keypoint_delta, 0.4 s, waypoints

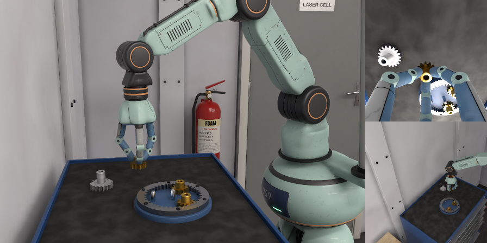R -112 285 871, 1 100 1, 96 0 -27, 16, tips 0 -16 146, 14 8 147, -14 7 146. Base. Camera 364, 0 22 98, 100 0 0

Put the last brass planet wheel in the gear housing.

R536501410513501494485501505t500508496i488493494m512494494
